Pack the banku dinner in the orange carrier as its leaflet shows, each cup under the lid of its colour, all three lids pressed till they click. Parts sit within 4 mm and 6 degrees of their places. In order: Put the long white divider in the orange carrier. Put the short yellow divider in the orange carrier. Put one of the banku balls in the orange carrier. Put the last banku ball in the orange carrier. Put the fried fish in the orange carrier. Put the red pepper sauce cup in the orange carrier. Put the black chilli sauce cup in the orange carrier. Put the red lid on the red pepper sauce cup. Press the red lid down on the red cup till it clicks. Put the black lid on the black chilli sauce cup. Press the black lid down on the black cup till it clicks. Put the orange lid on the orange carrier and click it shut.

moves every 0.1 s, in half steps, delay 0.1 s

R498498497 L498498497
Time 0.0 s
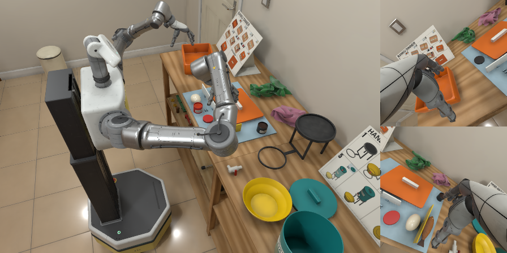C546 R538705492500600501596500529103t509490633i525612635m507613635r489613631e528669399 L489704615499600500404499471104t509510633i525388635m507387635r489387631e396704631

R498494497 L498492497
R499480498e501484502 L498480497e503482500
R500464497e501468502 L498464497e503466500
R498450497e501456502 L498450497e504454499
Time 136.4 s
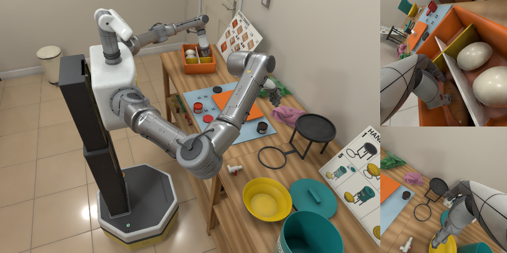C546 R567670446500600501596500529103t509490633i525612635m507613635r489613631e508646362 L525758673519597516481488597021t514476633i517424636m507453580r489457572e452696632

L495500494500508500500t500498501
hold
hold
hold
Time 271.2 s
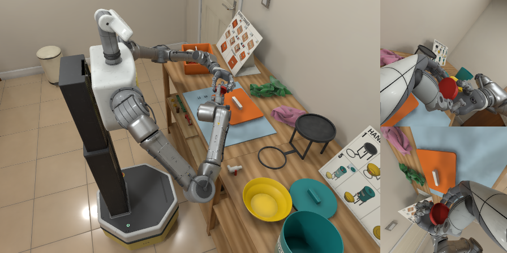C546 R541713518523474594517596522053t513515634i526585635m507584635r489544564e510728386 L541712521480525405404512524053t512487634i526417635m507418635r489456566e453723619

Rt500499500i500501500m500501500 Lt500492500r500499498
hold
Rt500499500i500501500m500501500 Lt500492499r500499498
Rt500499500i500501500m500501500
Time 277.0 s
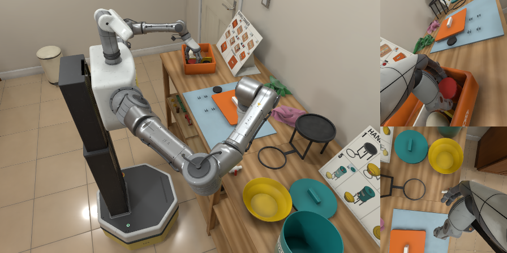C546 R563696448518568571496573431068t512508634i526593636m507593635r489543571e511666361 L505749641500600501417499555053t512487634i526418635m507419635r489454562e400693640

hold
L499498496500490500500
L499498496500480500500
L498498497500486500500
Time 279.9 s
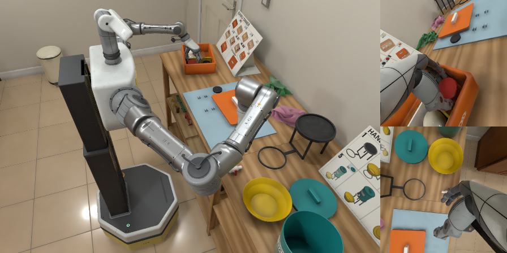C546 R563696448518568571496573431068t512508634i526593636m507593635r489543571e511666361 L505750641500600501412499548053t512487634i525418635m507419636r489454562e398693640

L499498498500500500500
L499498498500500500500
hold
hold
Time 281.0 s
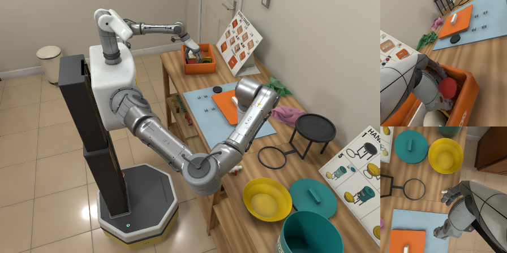C546 R563696448518568571496573431068t512508634i526593636m507593635r489543571e511666361 L505750642501600500413501549053t512487634i525418635m507419636r489454562e398693640

L497500500498500494500
L497500500498500494500
L497500500498500497500
hold
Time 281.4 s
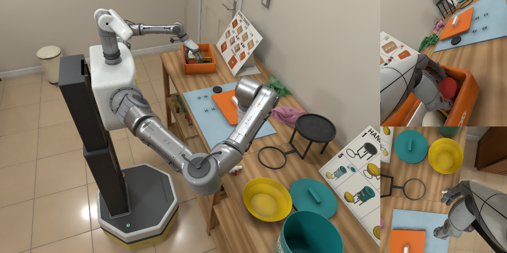C546 R563696448518568571496573431068t512508634i526593636m507593635r489543571e511666361 L505750642505600498413505549053t512487634i525418635m507419636r489454562e397695639

hold
Lt500502500i500497500m500499500
Lt499506500m500497500
Li500497500
Lt499505499
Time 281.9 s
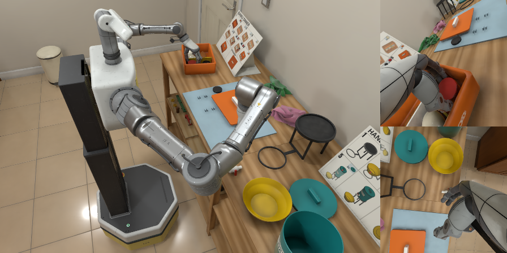C546 R563696448518568571496573431068t512508634i526593636m507593635r489543571e511666361 L505750642505600498413505549058t512491634i525415635m507418636r489454562e396695639

hold
Lt499505500i500501500m500497501
Lt499504500m500497501
Lt500503500
hold
Lm499497501
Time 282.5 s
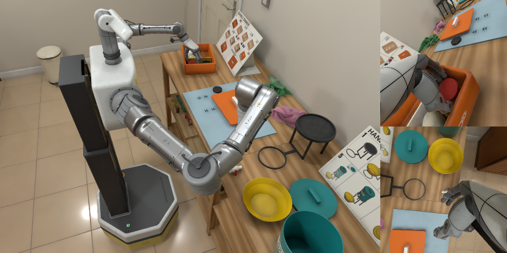C546 R563697448518568571496573431068t512508634i526593636m507593635r489543571e511666361 L505750642505600498413505549059t512492634i525415635m507417636r489454562e397695639

hold
Lm499497500
Lt499504500m499498500
L497494500m500498500
L497490500t499505500
L499484498501498502500t499503500
L500484497504500505500m500501500
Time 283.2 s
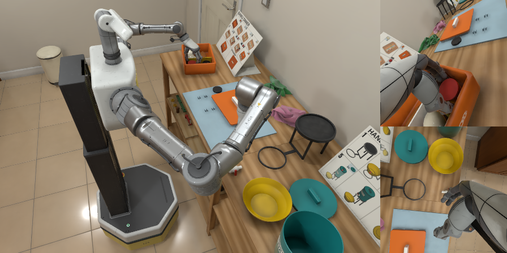C546 R563697448518568571496573431068t512508634i526593636m507593635r489543571e511666361 L505749642504600498413505549064t511496634i525415635m507416636r489454562e396694639

L499488498t500498500
L499494498t501496500i500499500m500500499
Lt501496500
Lt501497500
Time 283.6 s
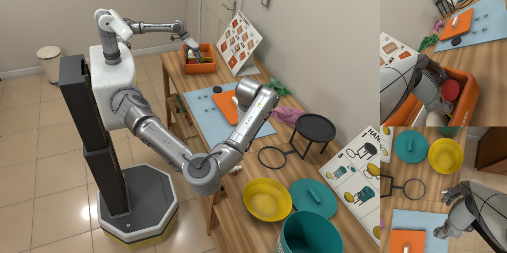C546 R563697448518568571496573431068t512508634i526593636m507593635r489543571e511666361 L505747642502600499413502549062t511494634i525415635m507416635r489454562e397693640

Lt500497500i500502500m500502500r500502510
L494498499501500504500t501495500i500505500m500506500
L492498499502500506500t501492500i500508500m500509500
L493496498t502490500i500510500m500510500
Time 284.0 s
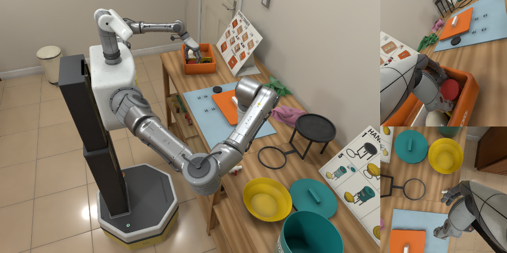C546 R563696448518568571496573431068t512508634i526593636m507593635r489543571e511666361 L504747642500600500413501549053t512489634i525418635m507420635r489457571e398692640

Lt502489500i500511500m500505500
Lt502489500i500505500m500505500
Lt502490500i500504500m500504500
Lt500497500i500501500m500501500
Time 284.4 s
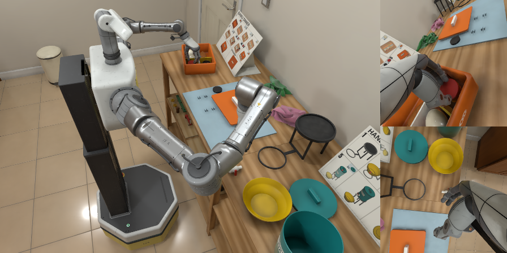C546 R563696448518568571496573431068t512508634i526593636m507593635r489543571e511666361 L504747642500600500413500549030t514475634i525429635m507429635r489456572e397691640

L498500497t500492498i500507498m500505498r500500498
Lt500501500i500501500m500501500r501500500
L499498498t500498501
Lt500499501r500500501
Lt500498500
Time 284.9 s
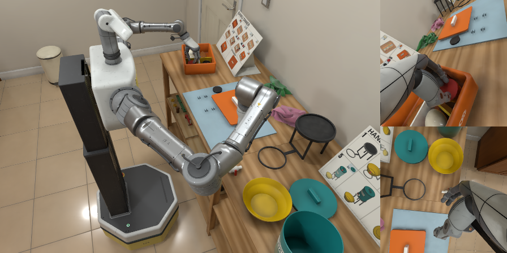C546 R563696448518568571496573431068t512508634i526593636m507593635r489543571e511666361 L504747641500600500413500549023t515471634i525431635m507432635r490456571e397692640

Lt501487496i499507498m500506497r500500498
Lt500499500i501500500m500499500r500501500
Li501498500m500498501r500500501
L497504500t499505502r500500501
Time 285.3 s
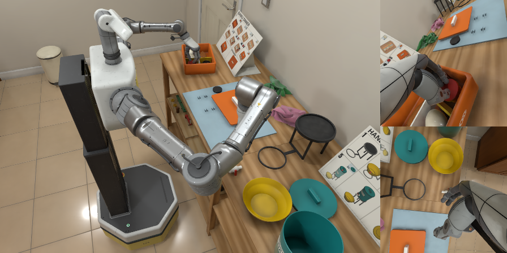C546 R563697448518568571496573431068t512508634i526593636m507593635r489543571e511666361 L504747642500600500413500549012t517463632i525435634m507434634r490457571e397692640

L497510500
L498512497
L498512497
L497514500
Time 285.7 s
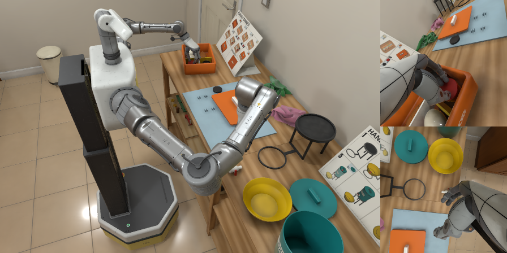C546 R563696448518568571496573431068t512508634i526593636m507593635r489543571e511666361 L504748641500600500413500549021t515468634i526431635m507431635r489457572e397692640

L497514500i500500501
hold
Lm500499500
hold
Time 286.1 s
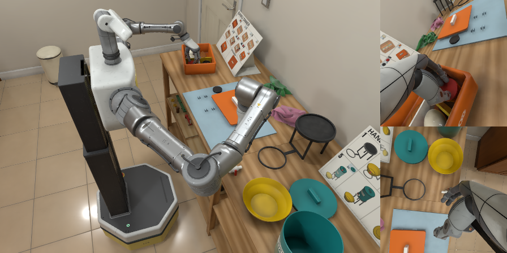C546 R563697448518568571496573432068t512508634i526593636m507593635r489543571e511666361 L504749641500600501413499549021t515469634i526432635m507431635r489457572e398693640

Lt500499500
Li500499500
hold
L498498501t500501500i499496500m500499500
L497490500t499504500i499493500m500496500
L497478500i500495500
L495456497i501498500
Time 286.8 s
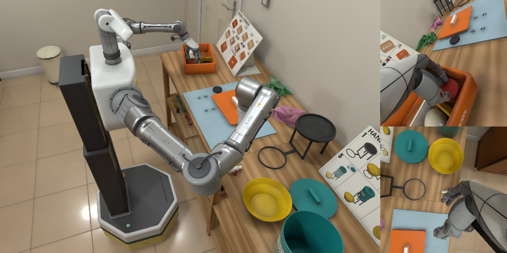C546 R564697448517568571496573431068t512508634i526593636m507593635r489543571e511666361 L504748642499600500413499549027t515471634i525426635m507428635r489457572e398692640

L493440495i501501500
L498446497i500501500
L500462500
L501480502
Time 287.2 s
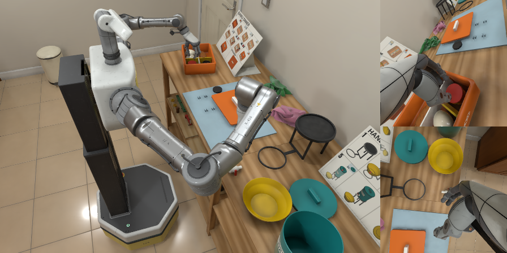C546 R563696448518568571496573431068t512508634i526593636m507593635r489543571e511666361 L503737641500600500413500549030t515472634i526426635m507426635r489457572e397686641

hold
hold
L496498498
L498498497500498500500t500502500i500498500m500498500
L506498488500494500500t499505500i500495500m500495500
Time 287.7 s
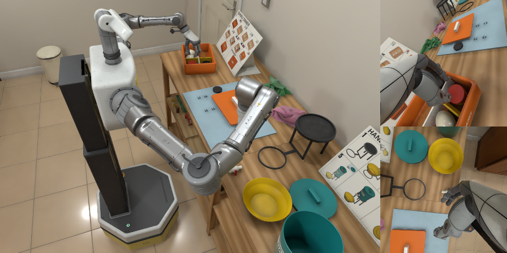C546 R563696448518568571496573431068t512508634i526593636m507593635r489543571e511666361 L503736641500600500413500549030t515472634i526427635m507426635r489457572e397685641

L515500473500490500500t499508500i500491500m500492500
L529500452500482500500t498510500i500490500m500490500
L543498435500474500500t498511500i500489500m500489500
L554496420502468499500t498511500i500490500m500489500
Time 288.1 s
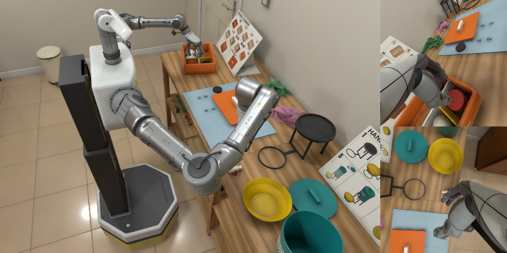C546 R563696448518568571496573431068t512508634i526593636m507593635r489543571e511666361 L507736636499600500409499542046t513480634i526418635m507418635r489457572e398686641

L561494409502464499500i500493500
L564492407502464499500
L567494407500464497500
L564494407500464497500
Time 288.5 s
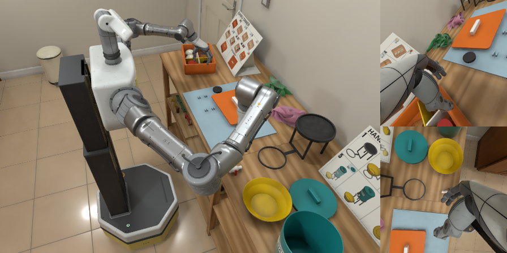C546 R563696448518568571496573431068t512508634i526593636m507593635r489543571e511666361 L520735618498600500402498518067t512491634i526408635m507407635r489457572e410694641

L561496406500464497500
L560496407502464499500
L558502412500466500500
L552520421500470500500
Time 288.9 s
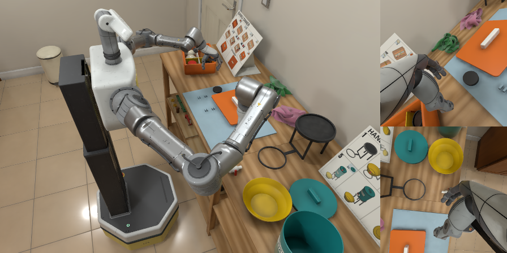C546 R563697448518568571496573431068t512508634i526593636m507593635r489543571e511666361 L534735598499600500400499490068t512491634i526407635m507407635r489457572e432707634

L545538434502474499500
L528546461502484499500
L510544484
L500528497
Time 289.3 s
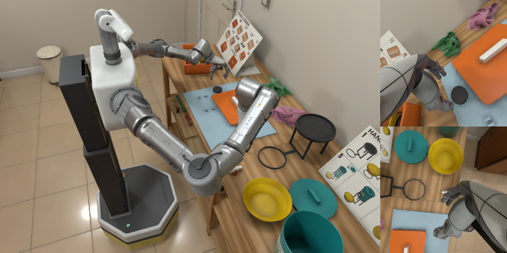C546 R564697448518568571496573431068t512508634i526593636m507593635r489543571e511666361 L544742585499600500404499472068t512491634i526407635m507407635r489457572e448717624

L497508502
hold
L497500500
L498504501
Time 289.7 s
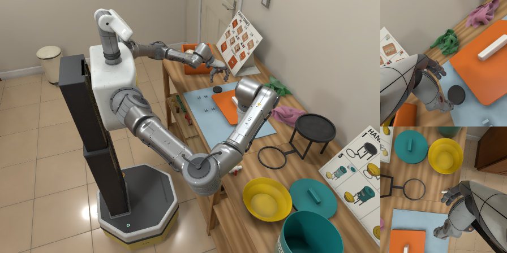C546 R563697448518568571496573431068t512508634i526593636m507593635r489543571e511666361 L544745584499600500404499472068t512491634i526407635m507407635r489457572e448720623

L498522504
L495542507
L495552507499500498500
L497552505
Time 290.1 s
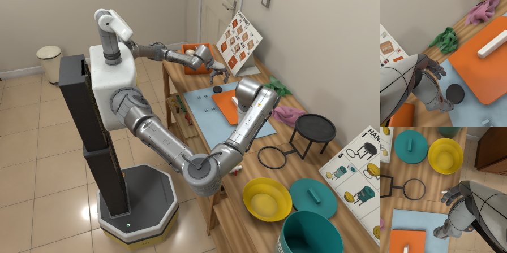C546 R563697448518568571496573432068t512508634i526593636m507593635r489543571e511666361 L544750585499600500404499472068t512491634i526407635m507407635r489457572e446722623

L497546502
L498536501
L497520500
hold
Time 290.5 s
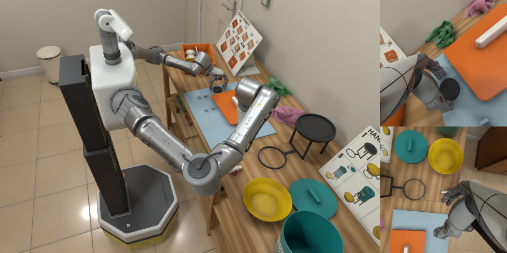C546 R563697448518568571496573431068t512508634i526593636m507593635r489543571e511666361 L544760585499600500404499472068t512491634i526407635m507407635r489457572e443726621

hold
hold
L500500500t500497500i500504500m500503500
Lt501496500i500505500m500505500
Li500505500m500505500
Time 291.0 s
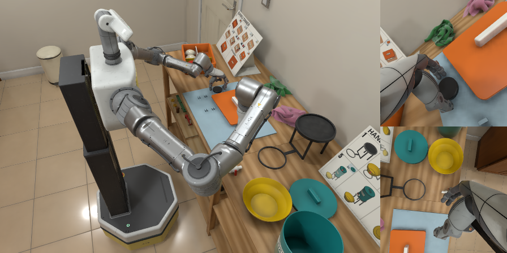C546 R563697448518568571496573431068t512508634i526593636m507593635r489543571e511666361 L544762585500600500404500472067t512491634i526408635m507408635r489457572e442727620

L500498500t501496500i500505500m500505500
Li500505500m500505500
L498500501t501496500i500505500m500505500
Lt500501500i500499500m500505500
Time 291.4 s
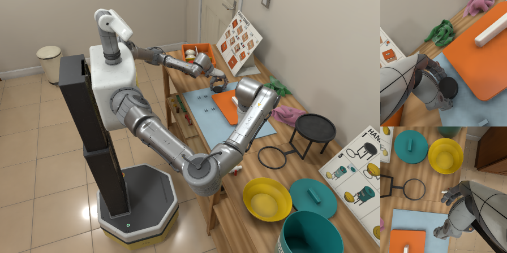C546 R563697448518568571496573431068t512508634i526593636m507593635r489543571e511666361 L544762585500600500404500472056t512487634i526415635m507415635r489457572e443727620

Li500501500m501500500
L497502500t500495500i500503500m500501500r500500499
Lt501489499i500505500m500503499r500500497
L497502500t501490499r500500497
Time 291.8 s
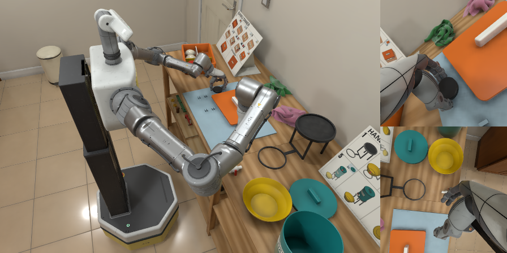C546 R563697448518568571496573431068t512508634i526593636m507593635r489543571e511666361 L544762585500600500404500472055t512487634i526416635m507417635r489457571e443727620

Lt501490499i499505499m500505499r500500497
Lt501491499i499506499r500500497
Lt501491499r500500497
L498500501
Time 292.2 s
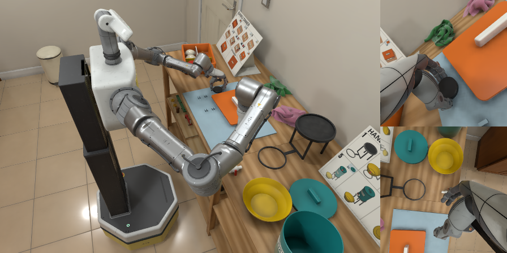C546 R563697448518568571496573431068t512508634i526593636m507593635r489543571e511666361 L544762585500600500404500472053t513486634i526416635m507417635r490457567e443727620

L498490501t501490499r500499497
L498476501
L497468500t501490499r500499497
L497472500
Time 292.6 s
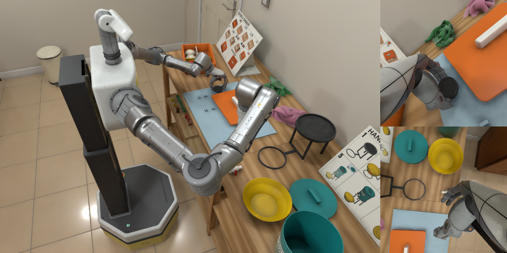C546 R563697448518568571496573431068t512508634i526593636m507593635r489543571e511666361 L545760585500600500404500472053t513486634i526416635m507417635r489456564e443726621

L499482498t501491499r500499498
hold
hold
Lt501490499r499499499
